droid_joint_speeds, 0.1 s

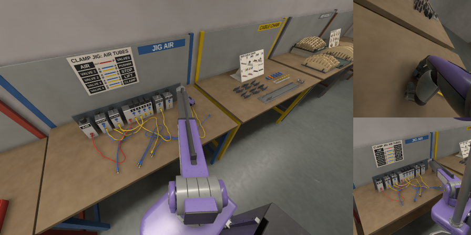R joints 39 79 336 -31 -77 96, 645 -591 -3, 13 5 -99, -60 -79 -12, 6, tips 17 30 104, 18 65 104, 6 37 87, -9 31 79, -19 33 71. Torso joints 708. Base. Camera 16 118 838, 51 -45 -73, -66 -75 0

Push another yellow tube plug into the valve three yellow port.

[0.00, 0.00, 0.000, 0.00, 0.00, 0.00, 0.91, 0.000, 0.000, 0.000, -0.001, 0.010, 0.010, 0.000, 0.000, 0.000, 0.000, 0.000, 0.000, 0.000, 0.000, 0.000, 0.000, 0.000, 0.000, 0.00]
